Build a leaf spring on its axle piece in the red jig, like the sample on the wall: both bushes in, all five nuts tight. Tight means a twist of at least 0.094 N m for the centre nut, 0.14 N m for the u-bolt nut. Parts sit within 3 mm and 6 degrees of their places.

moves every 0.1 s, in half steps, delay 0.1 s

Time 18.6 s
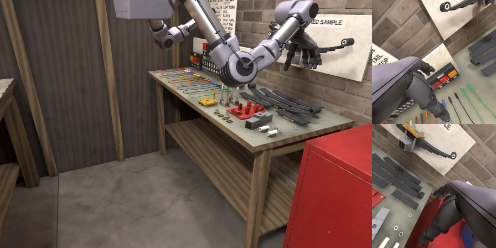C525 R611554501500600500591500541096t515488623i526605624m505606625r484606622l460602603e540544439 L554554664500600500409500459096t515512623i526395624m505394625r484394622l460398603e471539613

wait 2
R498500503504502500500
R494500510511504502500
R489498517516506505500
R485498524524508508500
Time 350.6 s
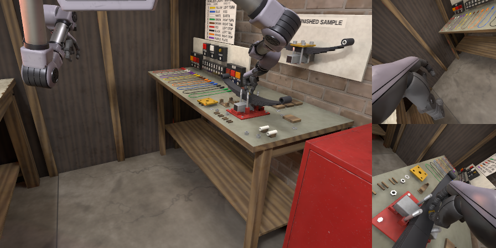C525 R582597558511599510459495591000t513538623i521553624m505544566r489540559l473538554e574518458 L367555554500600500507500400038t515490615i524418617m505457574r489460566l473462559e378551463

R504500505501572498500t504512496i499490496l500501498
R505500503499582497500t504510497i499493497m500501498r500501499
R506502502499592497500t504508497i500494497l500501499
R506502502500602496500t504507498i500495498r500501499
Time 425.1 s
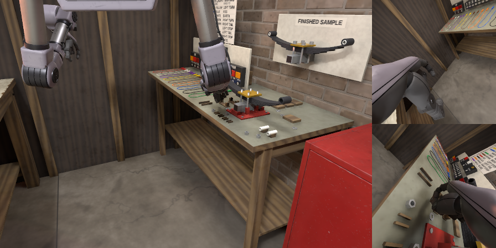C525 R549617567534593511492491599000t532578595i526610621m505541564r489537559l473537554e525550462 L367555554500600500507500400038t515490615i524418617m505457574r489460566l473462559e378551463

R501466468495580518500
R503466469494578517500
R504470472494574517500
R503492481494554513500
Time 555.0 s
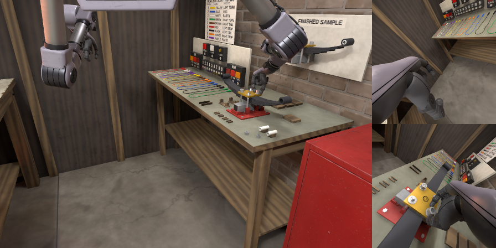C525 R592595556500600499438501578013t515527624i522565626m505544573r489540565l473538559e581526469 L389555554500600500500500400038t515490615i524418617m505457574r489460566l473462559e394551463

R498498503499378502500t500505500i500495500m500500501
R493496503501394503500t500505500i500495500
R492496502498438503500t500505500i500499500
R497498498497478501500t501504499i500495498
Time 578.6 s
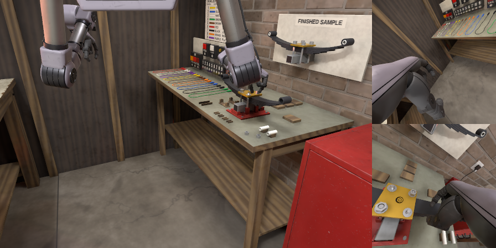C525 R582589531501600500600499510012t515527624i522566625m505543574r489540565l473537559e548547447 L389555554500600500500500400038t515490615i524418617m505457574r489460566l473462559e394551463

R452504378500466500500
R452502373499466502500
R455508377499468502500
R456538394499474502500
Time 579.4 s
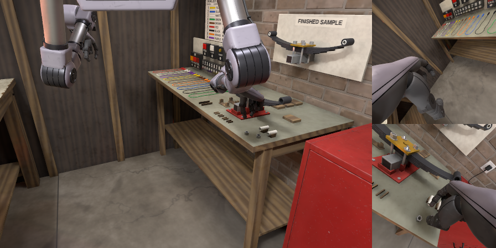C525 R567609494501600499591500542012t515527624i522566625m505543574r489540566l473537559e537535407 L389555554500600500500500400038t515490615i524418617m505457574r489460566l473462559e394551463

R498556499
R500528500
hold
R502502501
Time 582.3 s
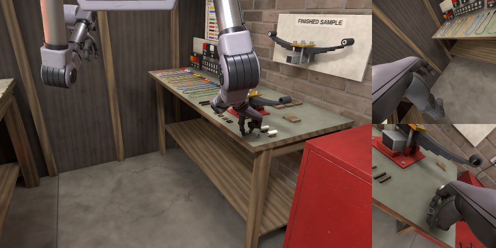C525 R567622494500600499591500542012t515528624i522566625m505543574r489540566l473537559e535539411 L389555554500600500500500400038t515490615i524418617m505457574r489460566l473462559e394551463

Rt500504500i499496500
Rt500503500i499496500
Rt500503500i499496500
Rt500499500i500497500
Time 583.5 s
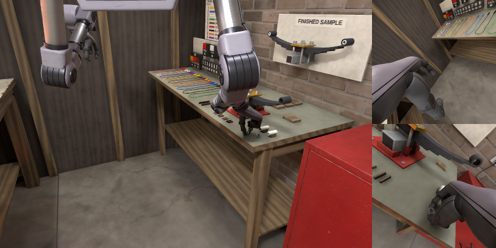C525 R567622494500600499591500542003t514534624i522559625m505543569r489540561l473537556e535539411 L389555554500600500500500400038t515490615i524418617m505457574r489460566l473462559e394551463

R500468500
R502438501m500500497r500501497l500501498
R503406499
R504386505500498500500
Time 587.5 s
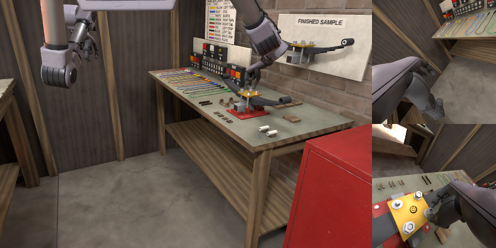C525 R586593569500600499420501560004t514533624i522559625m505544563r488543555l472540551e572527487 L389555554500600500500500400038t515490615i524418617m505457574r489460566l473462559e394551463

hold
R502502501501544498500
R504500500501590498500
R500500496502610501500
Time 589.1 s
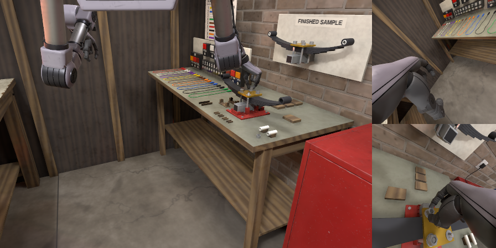C525 R586593567499600503597501478003t513534624i522559625m505544563r488543555l472540551e540543490 L389555554500600500500500400038t515490615i524418617m505457574r489460566l473462559e394551463

R494498501496568500500t501502499i500498499
R497500501497510501500t500499500i500499500
R500500500499446502500t500498500i500499500
R503502499500400500500i500500499
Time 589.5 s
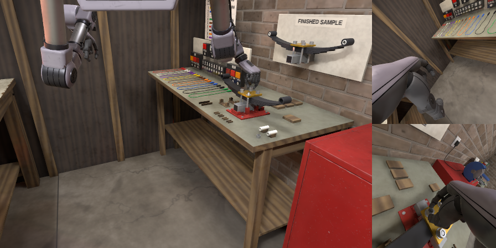C525 R585593568500600501589501455006t513533624i522561626m505544563r488543555l472540551e538538501 L389555555500600500500500400038t515490615i524418617m505457574r489460566l473462559e394551463

R505502496500380500500t500498500i500500499
R506502499500372500500t500496500i500503500
R506500499501372498500i500503500
R503500499501372498500i500502500
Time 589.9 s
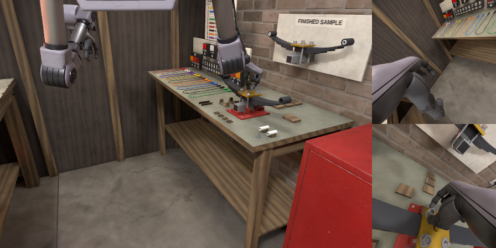C525 R586594568499600500592501539011t513529624i522563625m505544563r488543555l472540551e545546478 L389555554500600500500500400038t515490615i524418617m505457574r489460566l473462559e394551463

R502500501502372501500i500501500m500499504r500499503l500499503
R502500504501376503500t501500500i500501500m500499507r500497506l500499504
R502500504502380501500m500498507r500497507l500499504
R500498504502386501500m500500506r500498506l500499505
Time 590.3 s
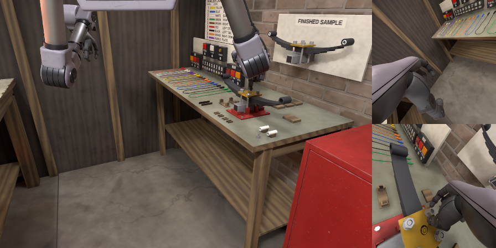C525 R586594568500600499539501592011t514528624i522565625m505543568r488541560l473539554e558543467 L389555554500600500500500400038t515490615i524418617m505457574r489460566l473462559e394551463

R501500503501390503500t501499501m500500504r500500505
R501500506501394503500m500501503l500499504
R501498506501392503500t501502500i500498500m500501502
R500498504501388503500t501506500i500497501r500500501
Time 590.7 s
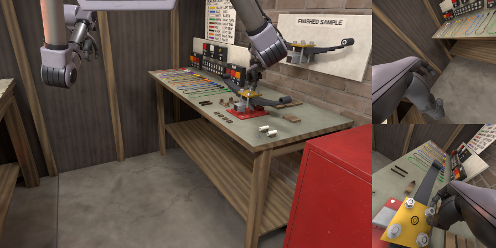C525 R586594569501600499455502589012t515527625i522565625m505543573r489540566l473538559e573532473 L389555554500600500500500400038t515490615i524418617m505457574r489460566l473462559e394551463

R498496503500400504500m500500501
R496496502500440504500i500496500
R496498500499478502500t500503499i500496499
Rt500509497i499491497m500500498r500500498l500500498
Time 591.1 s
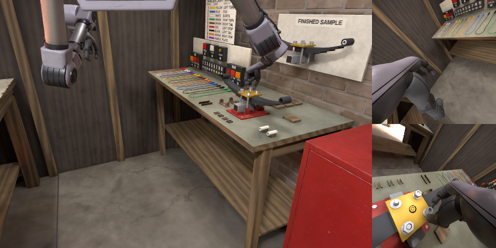C525 R586594569500600500420500560006t515532625i522561626m505544574r489540566l473538560e572528487 L389555555500600500500500400038t515490615i524418617m505457574r489460566l473462559e394551463

R498500499499518502500t501510497i499490497m500500497r500500497
R500500500499560502500i499491497m500500497l500500497
R502500497500596500500t502510498i499491497m500500497r500500497
R500500496500608500500t503511497i499490496m500500497r500500497l500500498
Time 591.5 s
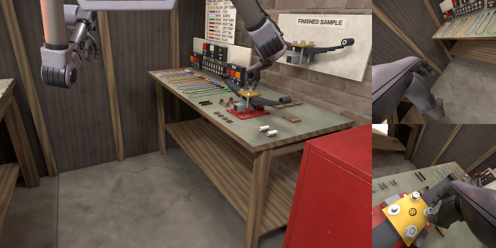C525 R586594569500600498446502584004t513533624i522560625m505544571r489540563l473538557e573531477 L389555554500600500500500400038t515490615i524418617m505457574r489460566l473462559e394551463

R499500497502612501500t504513496i499488495m500500497l500500498
R498500499503610499500m500500497r500500497l500500498
R497500498503612499500m500500497l500500498
R497500498501614498500t504514496i499488496m500500497r500501497l500501498
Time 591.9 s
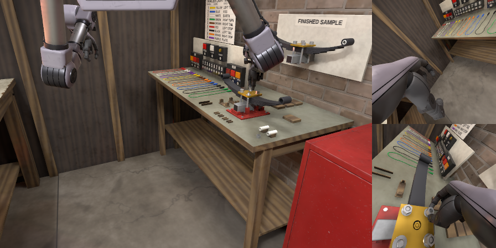C525 R587594568498600499522501598003t513533624i522559625m505544567r489540559l473538554e565540466 L389555554500600500500500400038t515490615i524418617m505457574r489460566l473462559e394551463

R496500500501618498500m500500497l500501498
R493500500501626498500
R494500501499626497500t506513496m500501498r500501498l500501498
R493500503499626497500
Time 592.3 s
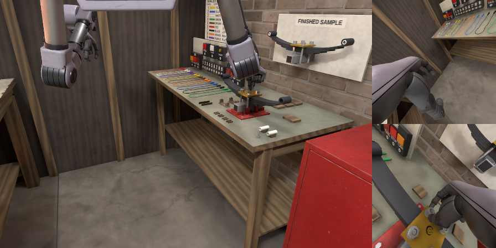C525 R586594567498600501582501557003t512534624i522559625m505544564r488541557l473539553e551545471 L389555554500600500500500400038t515490615i524418617m505457574r489460566l473462559e394551463

R493500503499628497500
R491500504498628499500
R492500505498628499500t506512497i499489496m500500499r500501500l500501499
R492498505498600499500t503506499i500494498
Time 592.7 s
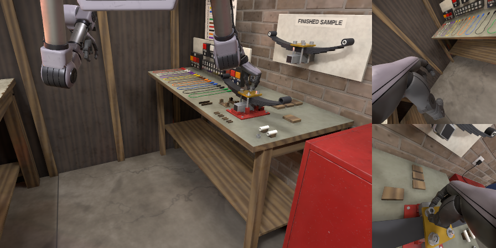C525 R585594567499600502592501461003t513534624i522559625m505545563r488542556l472540551e538539498 L389555554500600500500500400038t515490615i524418617m505457574r489460566l473462559e394551463

R495498504498556499500t500499500i500499500m500500501r500499500l500500501
R499500502498490499500i500499500m500500501r500499500l500499501
R502500501497428501500t500498500i500499500
R502502497497390501500t500499500i500500499
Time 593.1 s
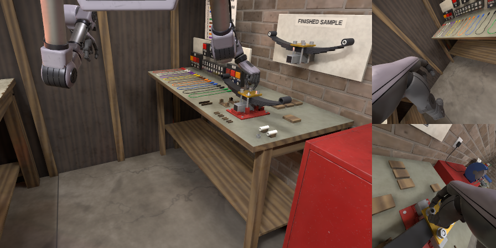C525 R585594568500600502587500451006t513532624i522561626m505545564r488541556l472539552e538536503 L389555555500600500500500400038t515490615i524418617m505457574r489460566l473462559e394551463

R505502496500374500500t500498500
R504500500502374501500t500496500i500503499
R503500502502374501500t500496500i500503500
R502498504502374501500r500500501
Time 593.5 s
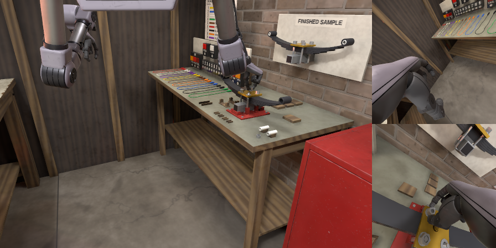C525 R586594568499600500590501544011t513529624i522564625m505545564r488541556l472539552e546546476 L389555554500600500500500400038t515490615i524418617m505457574r489460566l473462559e394551463

R502500504502372501500t501499500m500499505r500499505l500499504
R502498504502378501500m500500506
R502498504502382501500t502500500m500500506r500499506l500499505
R502498504503390502500m500500506r500499506l500499504
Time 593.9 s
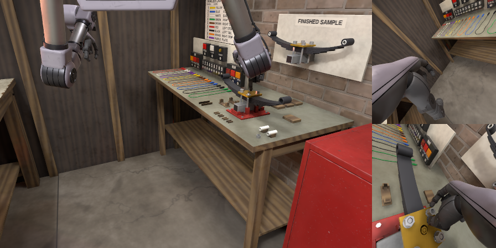C525 R586594568500600499523501597012t514527624i522565625m505544569r489540561l473538556e563540466 L389555554500600500500500400038t515490615i524418617m505457574r489460566l473462559e394551463

R502500504501390503500i500501500l500499504
R501498503501390503500t500501500i500499500m500499504r500500503
R500496504500386504500t500505500i499496500
R500496504500388504500m500500501
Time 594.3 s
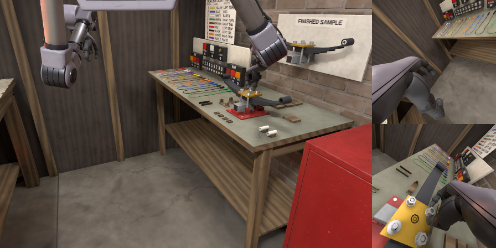C525 R586595568501600498448502586010t515529624i522564625m505543574r489540566l473537559e573532475 L389555554500600500500500400038t515490615i524418617m505457574r489460566l473462559e394551463

R497494505500414504500t500504500i499496500
R494494501501456503500t500501500i500499500
Rt501505498i500494498m500500498r500500499l500500499
R501500498499500502500t501511497i499490496m500500497r500500497l500500497
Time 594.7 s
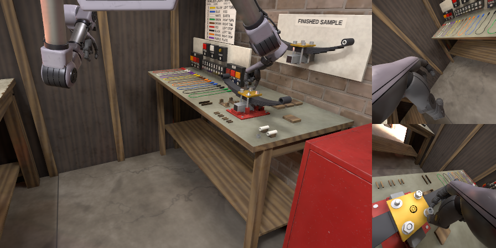C525 R586594569500600500419501559006t514531624i522561625m505544574r489540566l473537559e572528487 L389555554500600500500500400038t515490615i524418617m505457574r489460566l473462559e394551463

Rt501508498i499493498m500500497
Rt501505499i499496499m500500497r500500497
Rm500500497r500500497l500500498
Ri500495498m500500497l500500498
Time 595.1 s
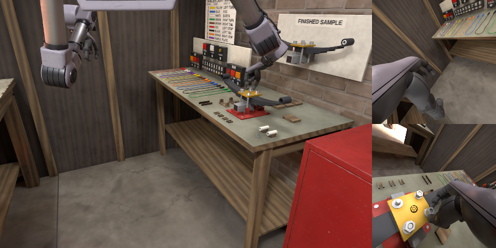C525 R586594569500600499420500560005t514532624i522560625m505544570r489540562l473537556e572527488 L389555554500600500500500400038t515490615i524418617m505457574r489460566l473462559e394551463

R500500500500502500500m500500497r500500497l500500498
R503500499498532499500
R504500498498576499500m500500497r500501498l500501499
R500502496500602500500t502506499i500494499l500501499
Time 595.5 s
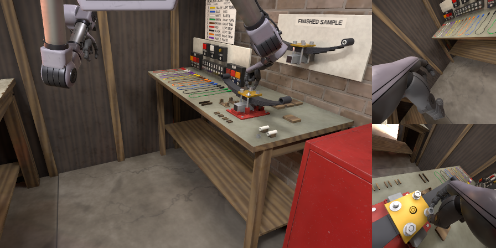C525 R587594569500600498437502578005t514533624i522560625m505544567r489540559l473537554e573530480 L389555555500600500500500400038t515490615i524418617m505457574r489460566l473462559e394551463

R499502494503606499500t502507498i499492498m500501498r500501499l500501498
R499500497503608499500t502509498i499490497m500501498r500501498
R498502496503610499500t502511497i499490496m500501498l500501498
R497502498503608499500t502513496i499488495r500501498
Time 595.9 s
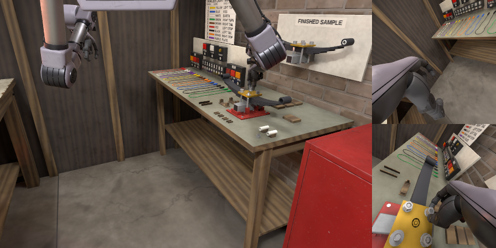C525 R587594568499600498499502600005t514533624i522560625m505545565r488542557l473538552e570536467 L389555554500600500500500400038t515490615i524418617m505457574r489460566l473462559e394551463

R497502498501612498500m500500499r500501499l500501499
R497500498501622498500t504513496i499488496m500500499l500501499
R496502500499628497500
R494502501499628497500
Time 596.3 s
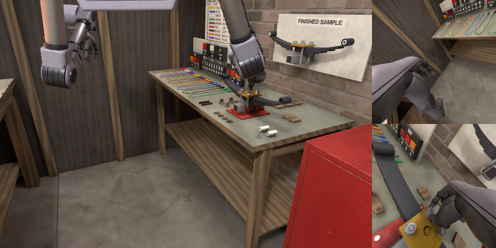C525 R586594567498600501580501560004t513533624i522559625m505545563r488543556l472540551e550546472 L389555554500600500500500400038t515490615i524418617m505457574r489460566l473462559e394551463

R494502501499628497500
R493502500498626499500
R492500502498626499500
R492500502497624498500t504511497i499490496
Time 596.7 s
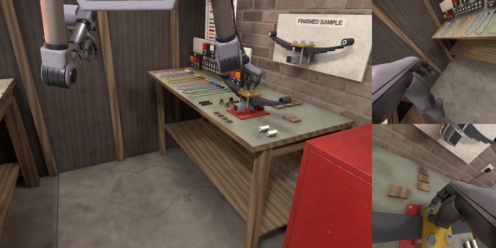C525 R586594567499600502597502475004t513533624i522559625m505545563r488543556l472540551e539541493 L389555554500600500500500400038t515490615i524418617m505457574r489460566l473462559e394551463

R493500503497588498500t502505499i500496499
R496500502497536501500t500499500i500499500
R498502499499470502500i500499500
R500502500499414502500t500498500i500500499
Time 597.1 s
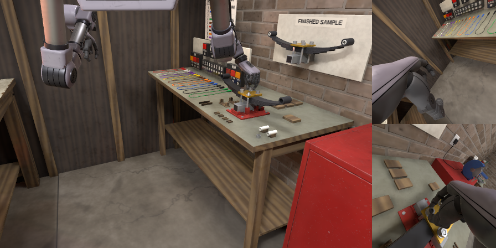C525 R585594568500600502582501442005t513533624i522561626m505545563r488543556l472540551e538535505 L389555555500600500500500400038t515490615i524418617m505457574r489460566l473462559e394551463

R502504497498382499500t500498500
R504502498500374500500t500497500i500502499
R504500500500374500500t500497500i500503500
R504498500502374501500t500498500
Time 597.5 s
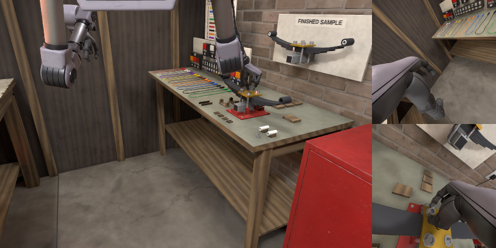C525 R586595567499600500595501531010t513529624i522563625m505545563r488543556l472540551e544546480 L389555554500600500500500400038t515490615i524418617m505457574r489460566l473462559e394551463

R503498502502374501500t501499500m500499503r500499502l500499502
R502498504502372501500t502499500m500499507r500499505l500499504
R502498504502376501500i500501500m500498507r500499505l500499504
R501496503503384502500m500499507r500499506l500499505
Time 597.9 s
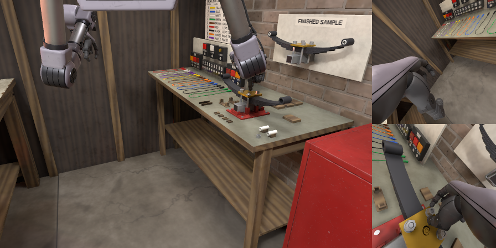C525 R586595568500600498537502593011t514528624i522564625m505543569r488541560l473539554e560542466 L389555554500600500500500400038t515490615i524418617m505457574r489460566l473462559e394551463

R501496503503388502500m500500505r500499505l500499504
R500500504501392503500r500499504l500499504
R500500504501392503500t501501501m500501502r500499503
R500498504501392503500t501504501i500497501
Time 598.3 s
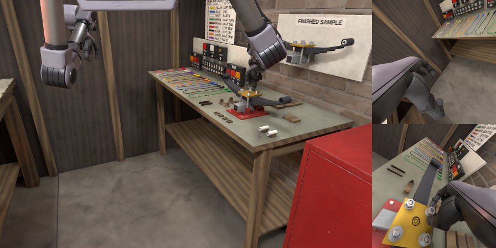C525 R586595569501600498462502592012t515528624i522565625m505543574r489540565l473538559e572533472 L389555555500600500500500400038t515490615i524418617m505457574r489460566l473462559e394551463

R499496502501392503500
R495494504501424503500t500505500i500496500
R494498501500464504500t500503499
R497502498t500508498i499492498m500500499r500500499l500500499
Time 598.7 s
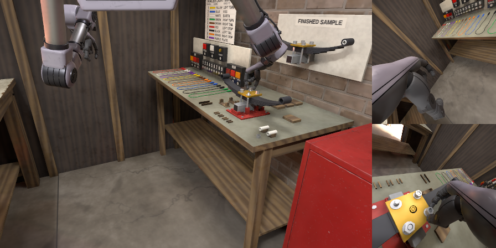C525 R586594569500600500420500560007t515531625i522562626m505544574r489540566l473538559e572528487 L389555555500600500500500400038t515490615i524418617m505457574r489460566l473462559e394551463

R500500500499506502500t501512497i499489497m500500497r500500497l500500497
R502500501498542499500t501509498i499492498
R504500498498584499500t502507498i500494498m500500497r500500497
R500500496500606500500m500500497r500500497l500500498
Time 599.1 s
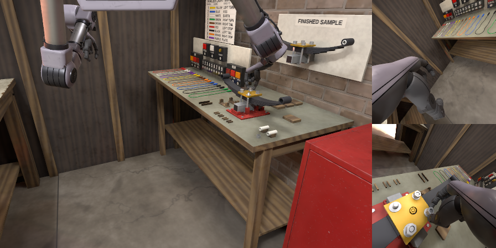C525 R586594569500600498440502580004t514533624i522560626m505544571r489540563l473538556e573530479 L389555555500600500500500400038t515490615i524418617m505457574r489460566l473462559e394551463

R499500494503608499500m500500497r500500497l500500498
R498500499503608499500t502508498i499493498m500500497r500500497l500500498
R498498499503606499500t503510497i499491497m500500497r500500497l500501498
R498500499503610499500t503513497i499489496m500500497r500501497l500501498
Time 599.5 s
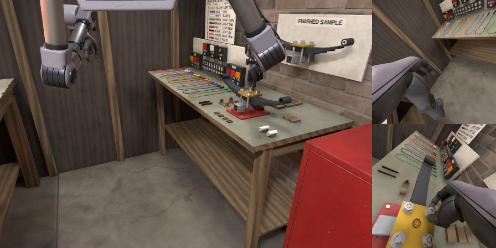C525 R587594568498600499512502599005t514533624i522560625m505544567r489540560l473538554e566538466 L389555554500600500500500400038t515490615i524418617m505457574r489460566l473462559e394551463

R497500498501616498500t504514496i499488496m500500497l500501498
R496500500501624498500m500500497r500501498l500501498
R496500500499626497500t503512496i499489496m500501498r500501499
R494500501499628497500t503511497i499490497m500501498r500501499l500501499
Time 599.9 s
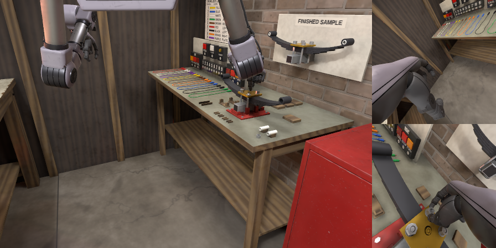C525 R586594567498600501583501556004t514534624i522560625m505544564r488541557l472539552e549546473 L389555554500600500500500400038t515490615i524418617m505457574r489460566l473462559e394551463

R494500501499626497500t503509498i499491497r500501499
R494500501498626499500t504509498i499492497r500501499
R493500503498628499500r500501499
R493500503497620498500t503506498i499495498
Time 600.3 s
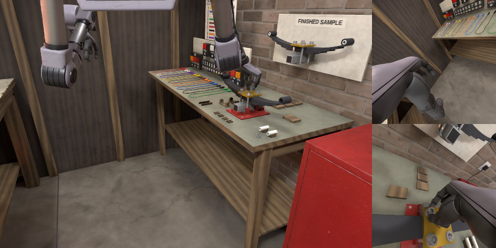C525 R586595567499600502596502471004t513533624i522560625m505545562r488542556l472540551e539541495 L389555554500600500500500400038t515490615i524418617m505457574r489460566l473462559e394551463

R495500504497578498500t501502500i500498500
R497500501497524501500t500499500i500499500r500499501
R501502498497458501500i500499500
R503502499500406500500t500498500i500500499
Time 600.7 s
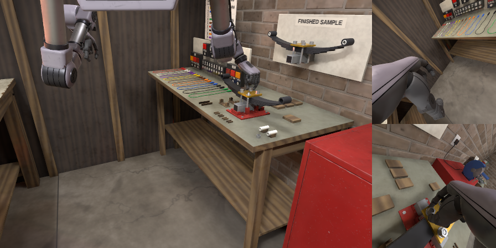C525 R585594568500600501583501444006t513533625i522561626m505545562r488542556l472540551e538535505 L389555555500600500500500400038t515490615i524418617m505457574r489460566l473462559e394551463

R502502497500380500500i500501500
R504498498500376500500t500496500i500503500
R504498500500372500500t501495500i501505500m500499503r500499502l500499502
R505498503503372499500m500499506r500499505l500499504
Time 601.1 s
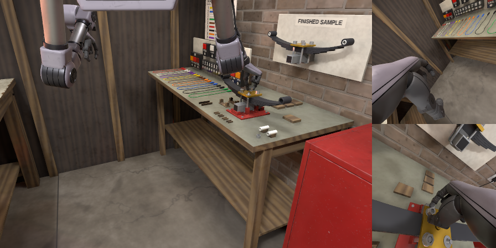C525 R586595568499600500594501534011t513529625i522564626m505545563r488541557l472540551e544546479 L389555554500600500500500400038t515490615i524418617m505457574r489460566l473462559e394551463

R503498502502372501500t501498500i500502500r500498506l500499504
R502498504502372501500t501500500m500500506r500499506l500499505
R502498504502378501500i500499500m500500506r500500505l500499504
R502498504503386502500l500499504
